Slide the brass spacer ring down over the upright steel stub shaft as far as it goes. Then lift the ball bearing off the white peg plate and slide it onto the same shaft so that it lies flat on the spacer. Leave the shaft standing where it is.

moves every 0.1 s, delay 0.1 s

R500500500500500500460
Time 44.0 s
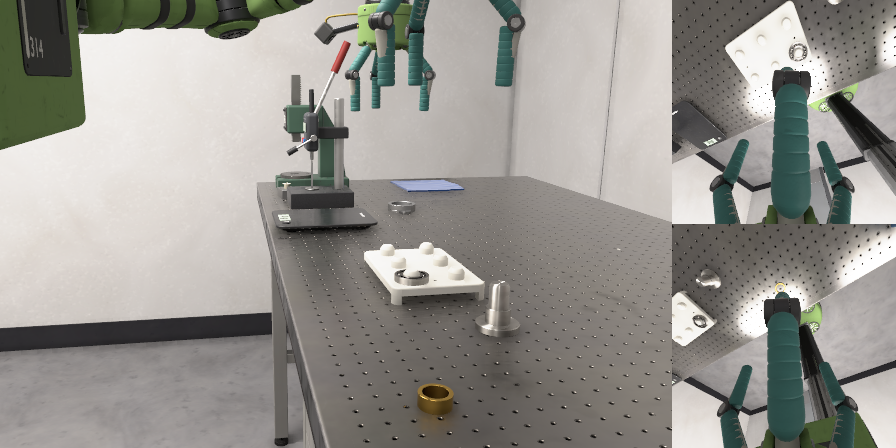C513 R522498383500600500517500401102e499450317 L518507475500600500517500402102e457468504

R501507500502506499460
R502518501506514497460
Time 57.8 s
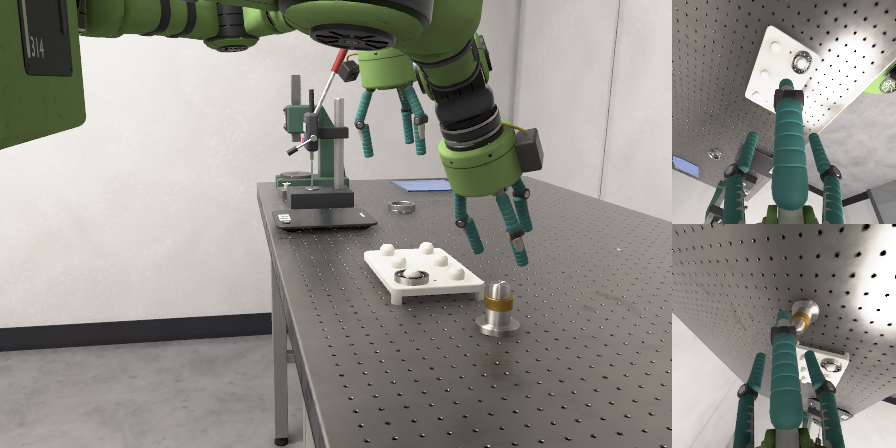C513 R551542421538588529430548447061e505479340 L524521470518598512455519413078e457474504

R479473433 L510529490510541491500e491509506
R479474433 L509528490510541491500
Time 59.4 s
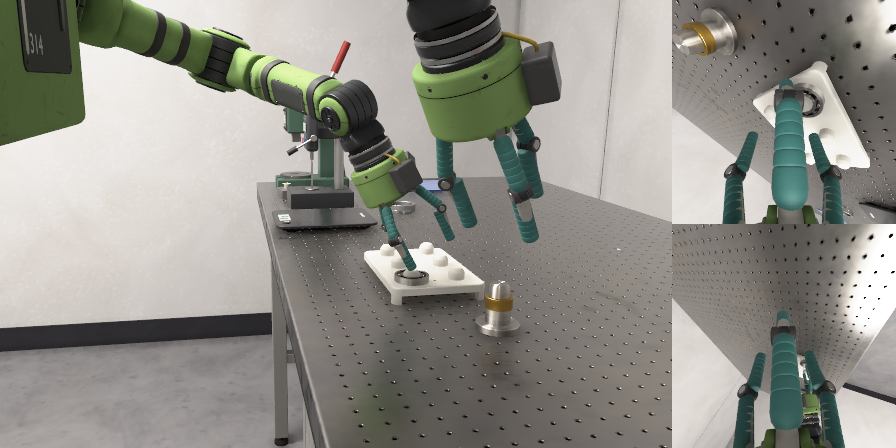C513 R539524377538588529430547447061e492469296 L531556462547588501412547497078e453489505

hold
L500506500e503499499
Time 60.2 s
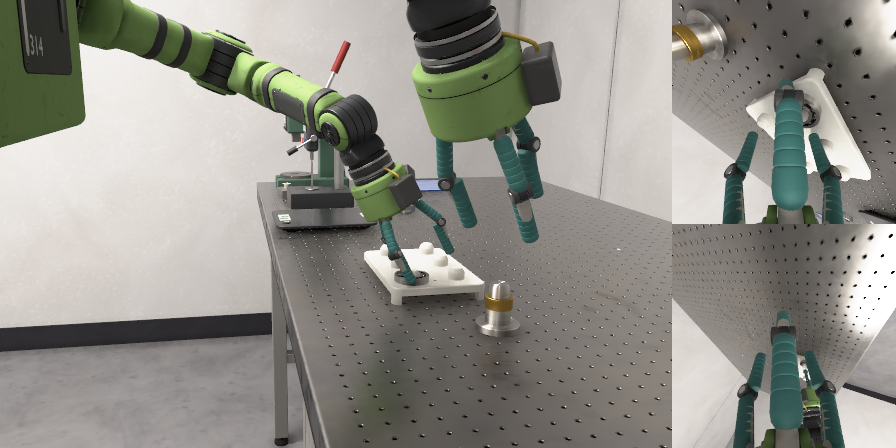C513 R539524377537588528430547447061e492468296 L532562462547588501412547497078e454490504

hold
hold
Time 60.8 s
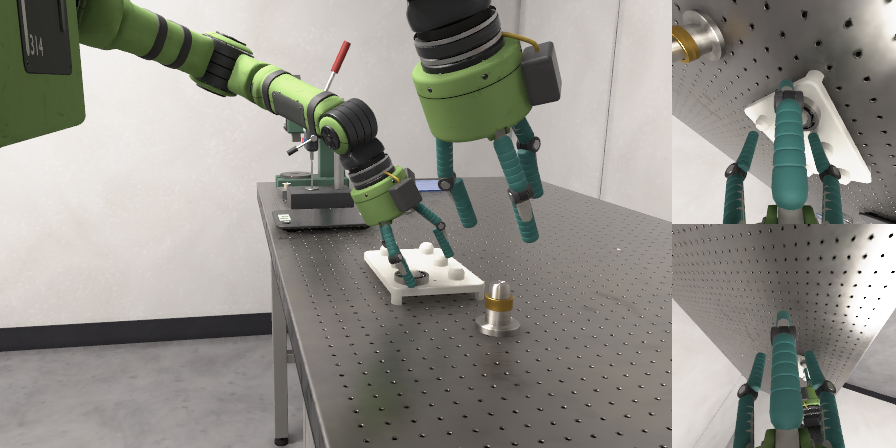C513 R539524377537588529430547447061e492468296 L532563462547588501412547497070e454490503

hold
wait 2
L500486499500500500488
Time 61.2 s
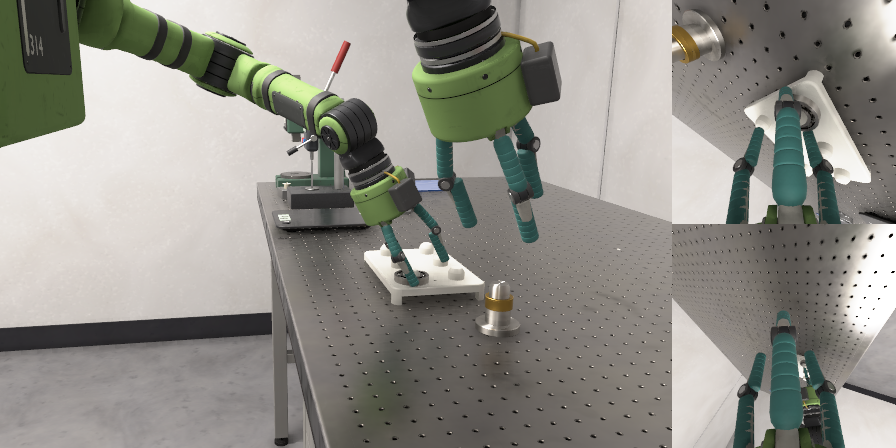C513 R539524377537588529430547447061e492468296 L531563462547588501412547497060e454490503

L502473498
L509458490500501500500
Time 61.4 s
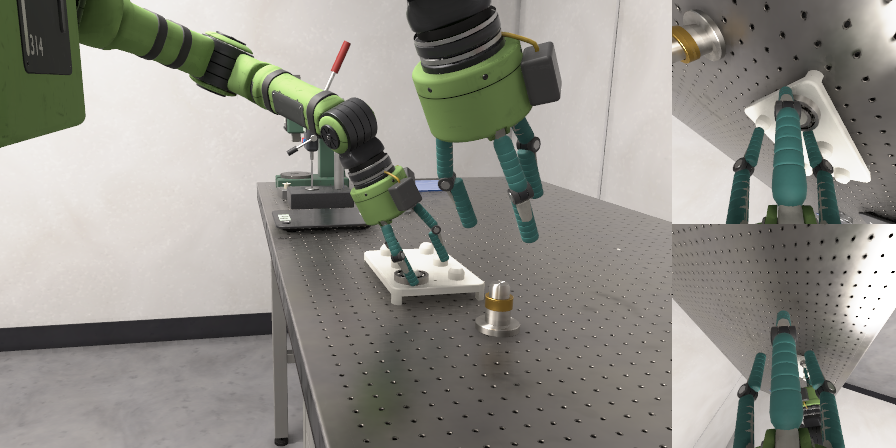C513 R539524377537588528430547447061e492468296 L531562462547588501412547497060e454490504

L516453479500502500500
L528460464500504500500
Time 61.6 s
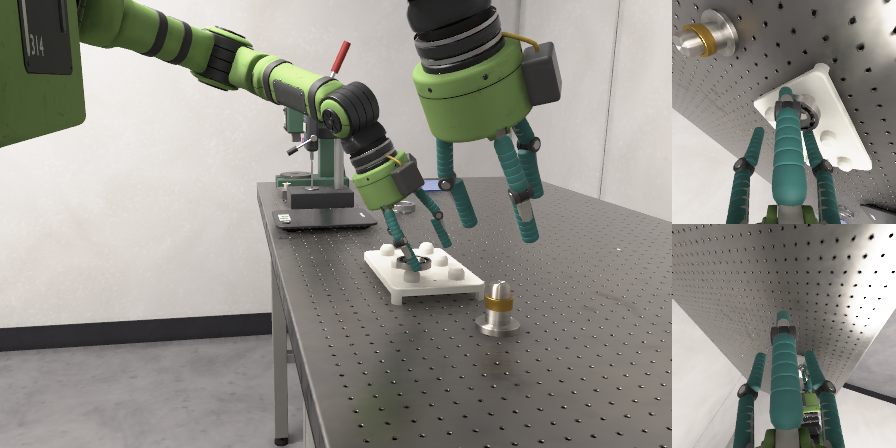C513 R539524377537588528430547447061e492468296 L533555461547588501412547497059e454488504

L537472451500505500500
L544485443500506500500
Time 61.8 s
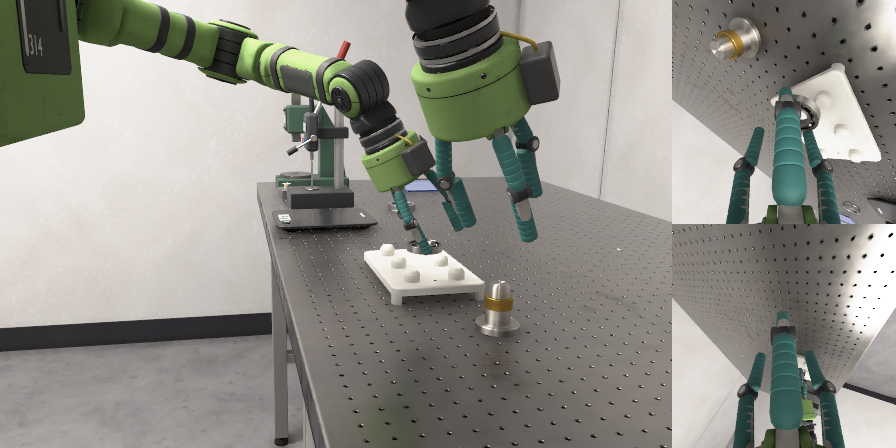C513 R538524377538588528430547447061e492468296 L537549456547588500412547499059e457486502

L546494440500506500500
L544500444500506499500
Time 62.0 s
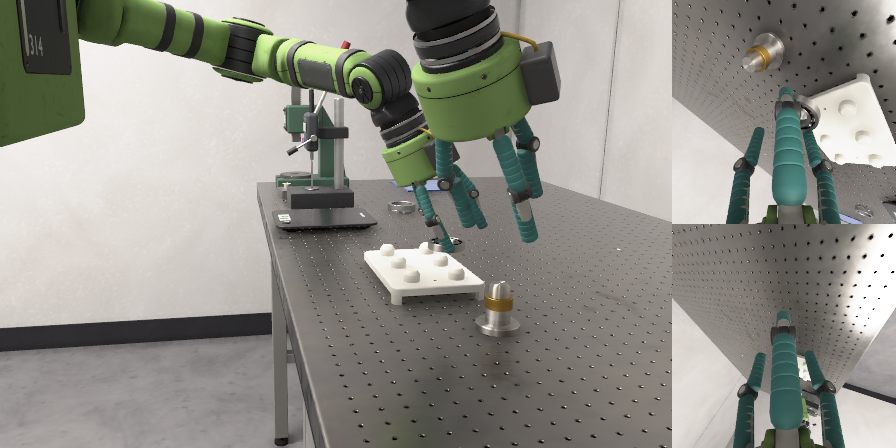C513 R539524377538588528430547447061e492468296 L543547447546589499411546502059e464485496

L538505451500506499500
L526512465
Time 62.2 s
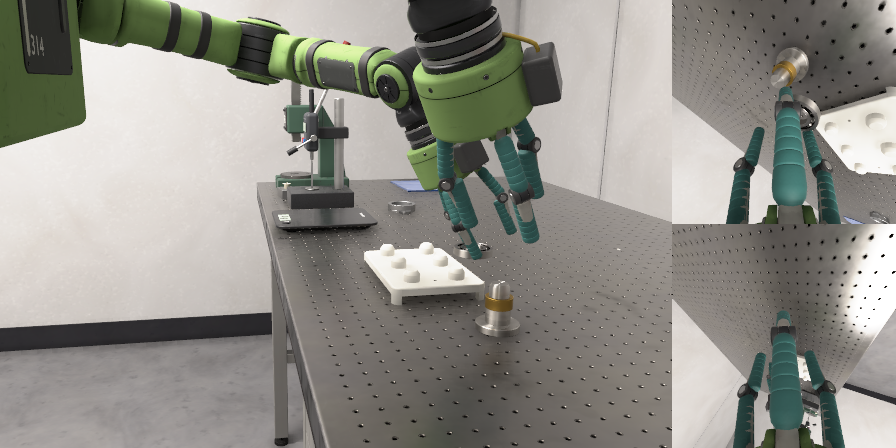C513 R539524377537588528430547447061e492468296 L550547439546589497411546504059e471486488

L515517479
L507515490
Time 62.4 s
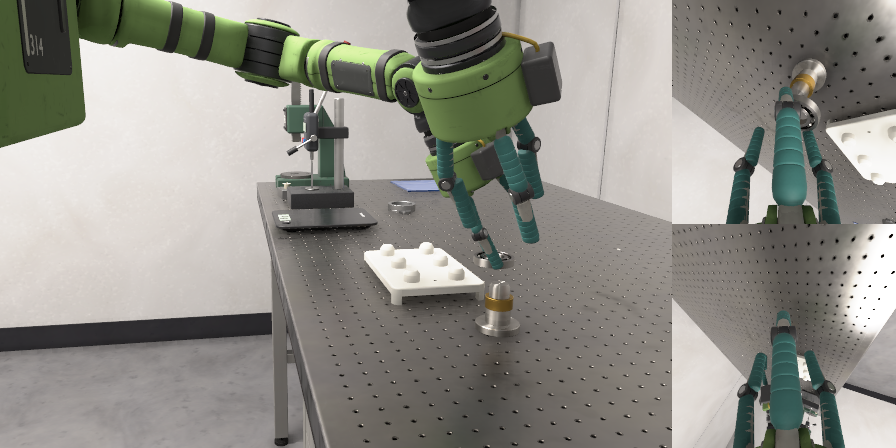C513 R539524377538588528430547447061e492468296 L555548433546589496412546507059e475487481

hold
hold
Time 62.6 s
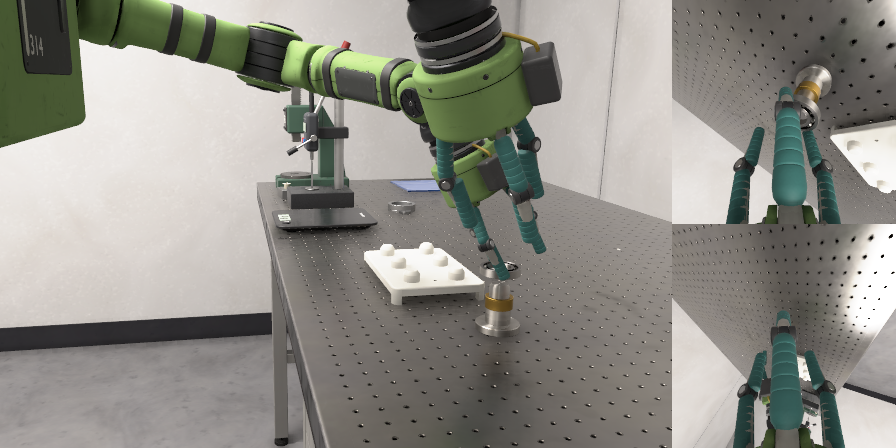C513 R539524377537588528430547447061e492468296 L556551432547588496412547507059e476489479

R499500500
hold
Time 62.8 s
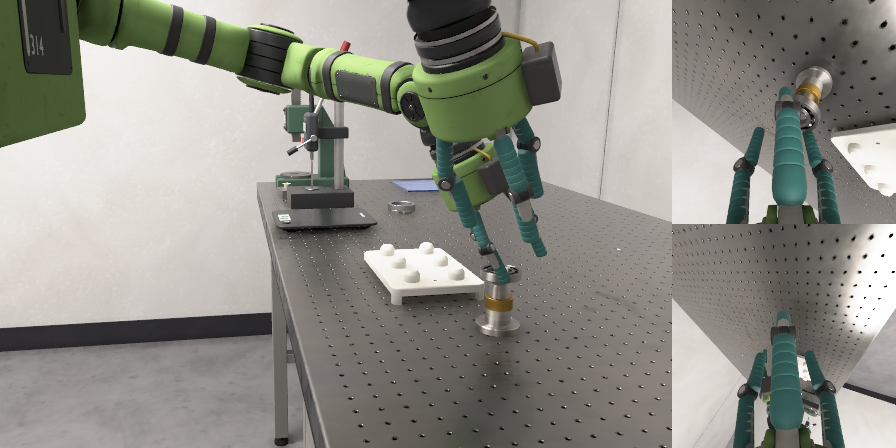C513 R539524377537588528430547447061e492468296 L556552432547588496412547507059e476489478

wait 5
L500500500
hold
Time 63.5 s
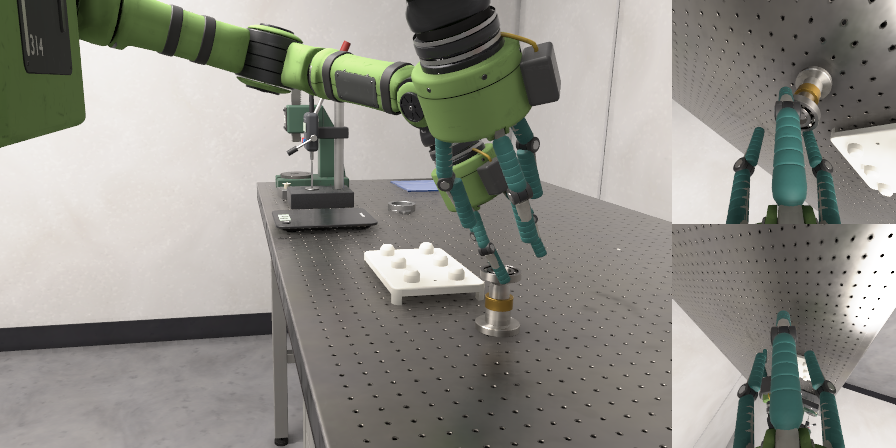C513 R538524377537588529430547447061e492468296 L556552432547588496412547507059e476489478

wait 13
L500503500
L500506500
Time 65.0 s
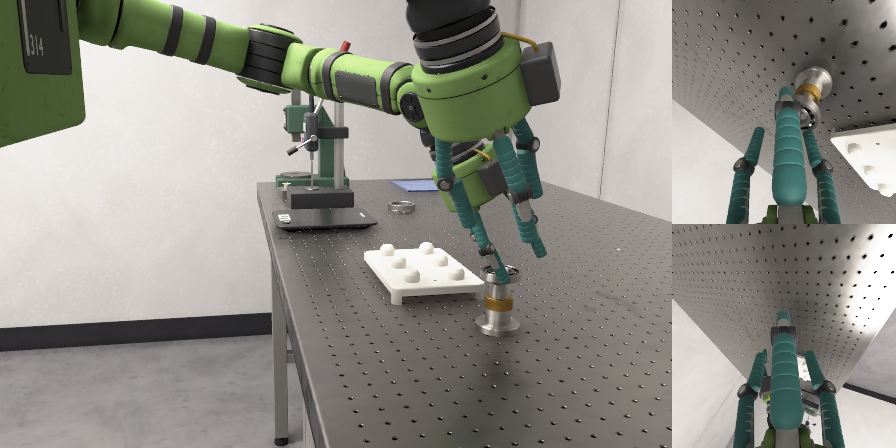C513 R538524377537588529430547447061e492468296 L556552432547588496412547507059e476489478

L500510500501500500500
L500513500e501503497
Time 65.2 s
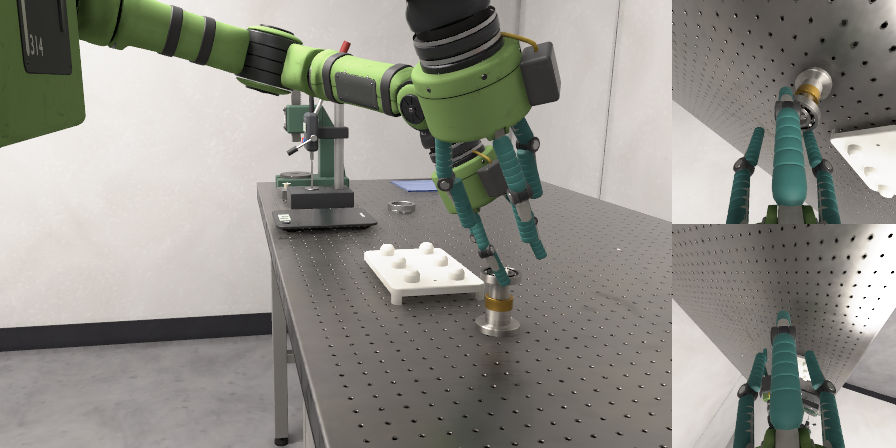C513 R538524377537588529430547447061e492468296 L556553432547588496412547507059e476490478

L500515500
L500515500
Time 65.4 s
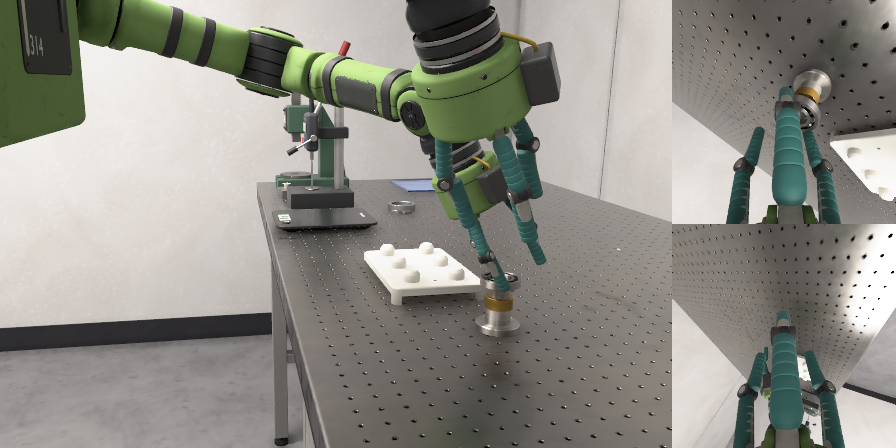C513 R538524377537588528430547447061e492468296 L556555432547588497412547507059e476490477

L500511500
hold
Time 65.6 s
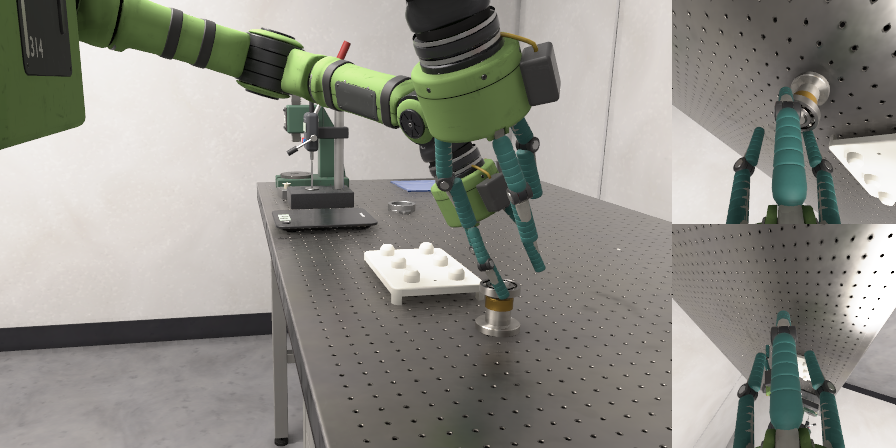C513 R538524377537588529430547447061e492469296 L556557432547588497412547507059e476491477

hold
hold
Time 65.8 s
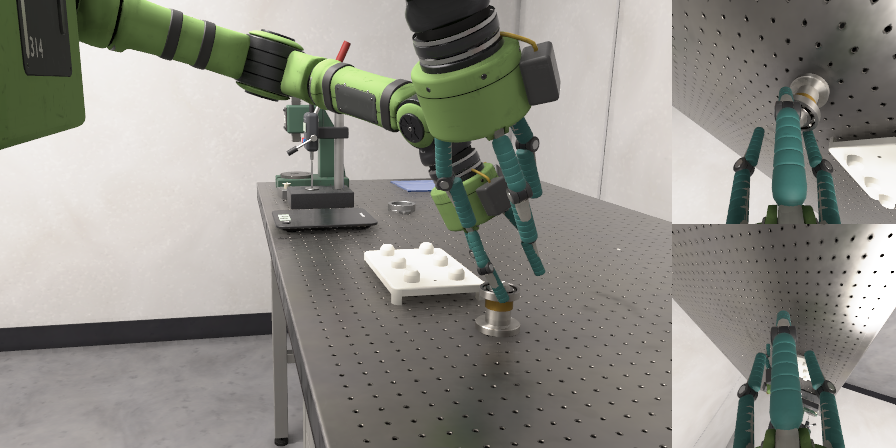C513 R538524377538588529430547447061e492469296 L556558432547588497412547507059e476491477

hold
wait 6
L500501500500500500518
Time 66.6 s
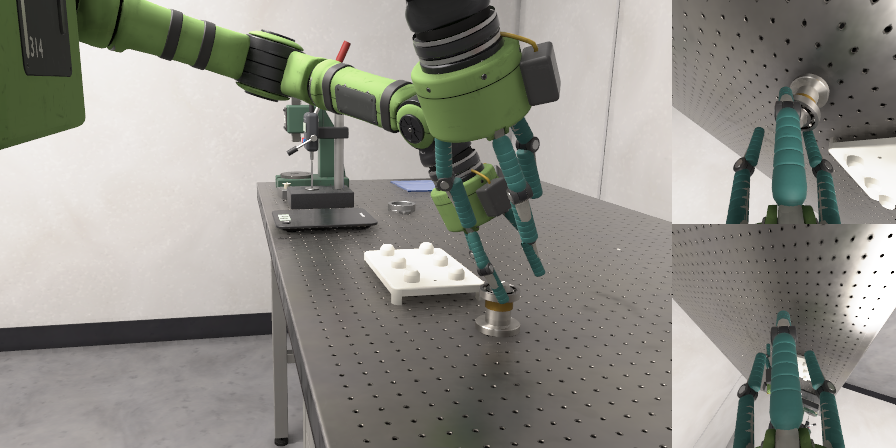C513 R538524377537588529430547447061e492469296 L556558432547588497412547507059e476492477

hold
hold
